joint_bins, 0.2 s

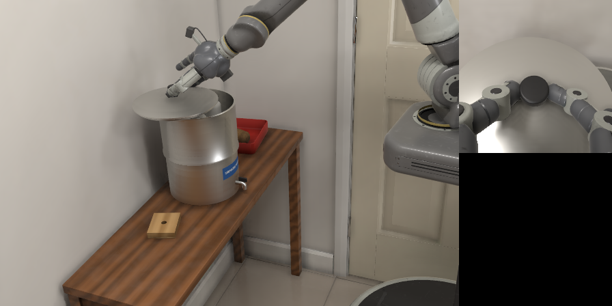R joints -34 17 -15 114 -8 -4 105, 709 239 1061, 76 24 -60, 30 -95 0, 26, tips 0 -28 175, 30 99 175, 0 22 178, -30 96 176. Torso joints 705. Base. Camera -245 1401 1640, 50 -73 -47, -84 -53 -7

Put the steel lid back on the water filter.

158 125 145 129 122 129 127 19 128 128 128 128 128 128 128 128 128 128 128 128 128 128 128 128
